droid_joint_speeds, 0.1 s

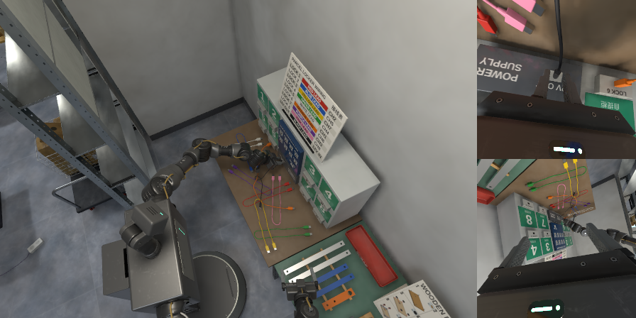R joints 79 56 -81 109 -40 16 70, 540 -171 319, 18 80 -57, -98 22 0, 110. L joints 45 48 -61 69 -24 -29 85, 690 480 73, 68 10 -72, -15 99 0, 26. Torso joints 844. Base. Camera 378 -339 1643, 5 50 -86, 96 -26 -10

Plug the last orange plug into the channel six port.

[0.00, 0.00, 0.00, 0.01, 0.00, 0.00, 0.00, 0.00, -0.03, 0.10, 0.03, 0.21, -0.06, -0.09, 0.07, 0.77, 0.000, 0.000, 0.000, 0.00]
